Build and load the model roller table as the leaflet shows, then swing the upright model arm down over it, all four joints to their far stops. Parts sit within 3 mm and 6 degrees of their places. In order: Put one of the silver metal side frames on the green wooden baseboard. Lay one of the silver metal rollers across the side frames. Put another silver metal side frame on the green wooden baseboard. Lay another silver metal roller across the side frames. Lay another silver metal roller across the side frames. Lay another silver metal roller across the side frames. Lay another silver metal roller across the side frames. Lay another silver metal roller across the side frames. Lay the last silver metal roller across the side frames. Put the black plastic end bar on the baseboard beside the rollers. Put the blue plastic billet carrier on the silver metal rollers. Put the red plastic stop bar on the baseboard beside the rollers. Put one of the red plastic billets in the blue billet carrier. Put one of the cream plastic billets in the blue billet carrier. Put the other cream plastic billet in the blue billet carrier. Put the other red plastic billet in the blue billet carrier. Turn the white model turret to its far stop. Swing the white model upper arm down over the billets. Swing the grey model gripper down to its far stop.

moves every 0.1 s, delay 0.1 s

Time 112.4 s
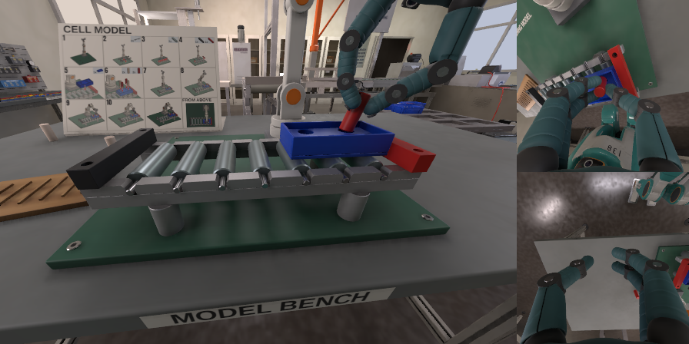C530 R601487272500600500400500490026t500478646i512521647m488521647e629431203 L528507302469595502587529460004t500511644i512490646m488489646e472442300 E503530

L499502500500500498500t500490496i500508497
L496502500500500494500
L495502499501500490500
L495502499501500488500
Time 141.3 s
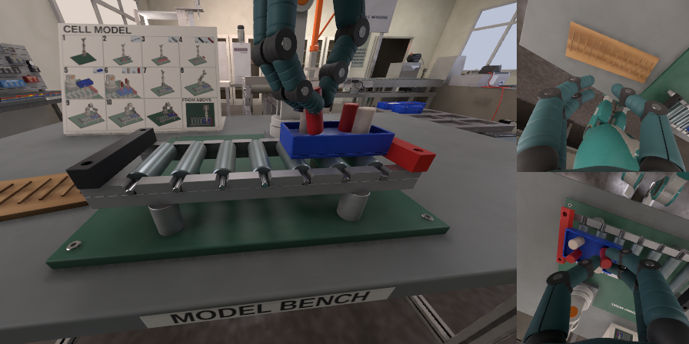C530 R512505295519598501412517456005t500489645i512512646m488510646e576445297 L401487285500600500580500560024t500521645i512480647m488480646e362441223 E503530

R499505500499500500500
R498503500
R498502500
R499502500
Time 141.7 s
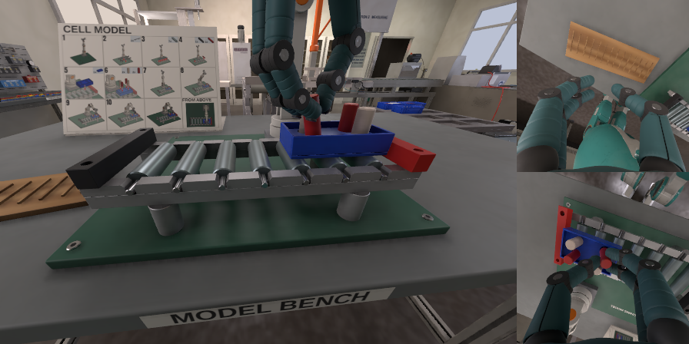C530 R512507295519598500412517456005t500489645i512512646m488510646e575446297 L401487285500600500580500560024t500521645i512480647m488480646e362441223 E503530

R501503500500500502500
R503503500500500506500
R505502500499500509500 L501500500
R505502500499500511500
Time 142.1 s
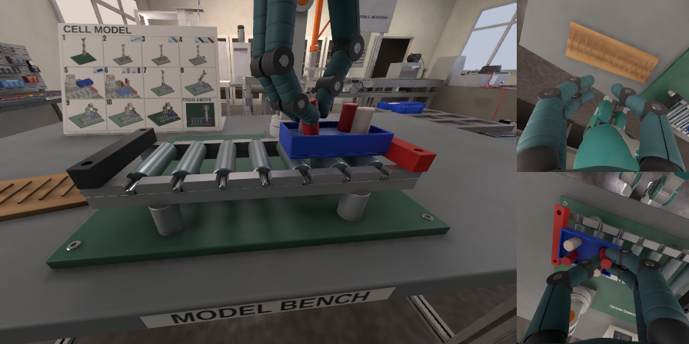C530 R512508295515599500411514456005t500489645i512512646m488510646e578447297 L401487285500600500580500559024t500521645i512480647m488480646e362441223 E503530

R505502500499500512500
R505503500499500510500
R503503500499500507500
R501502499499500504500
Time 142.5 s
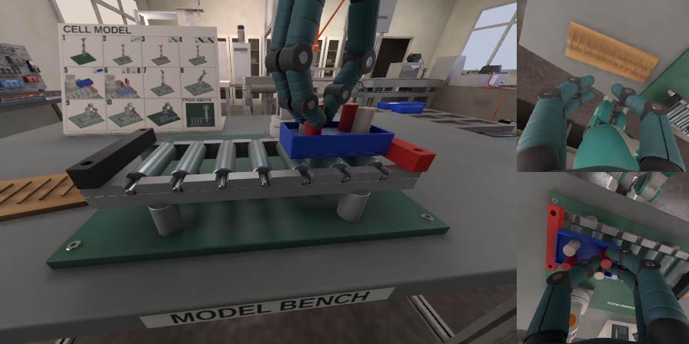C530 R514509295499600498410499456005t500489645i512512646m488510646e589451294 L401487285500600500580500559024t500521645i512480647m488480646e362441223 E503530

hold
R500501500500500501500
hold
hold
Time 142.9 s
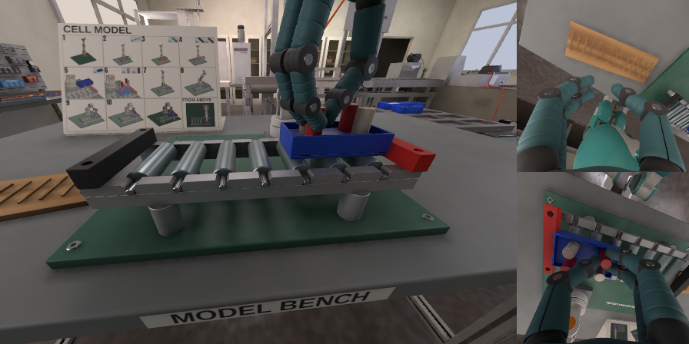C530 R514509294495600498410495456005t500489645i512512646m488510646e592452293 L401487285500600500580500560024t500521645i512480647m488480646e362441223 E503530

hold
Rt500506498i500495498m500497499
Rt500501500i500499500m500499500
Rt500499500i500501500m500501500
R500498500t500497500i500503500m500503500
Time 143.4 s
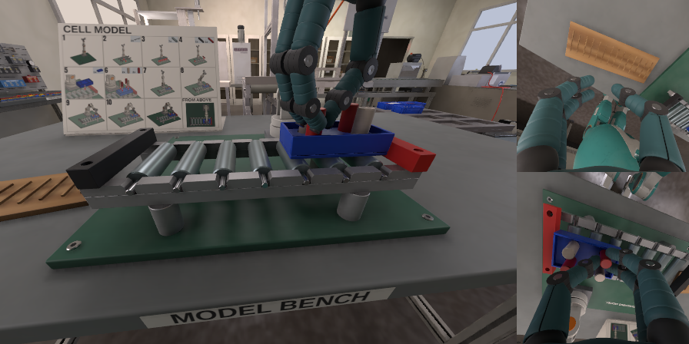C530 R514509295495600498410494456006t500489646i512512646m488511646e592452293 L401487285500600500580500559024t500521645i512480647m488480646e362441223 E503530

R500493500t500496500i500504500m500504500
R500488500t500491500i500507500m500508500
R499487500500504500500i500507500m500508500
R497486500500509499500i500504500m500505500
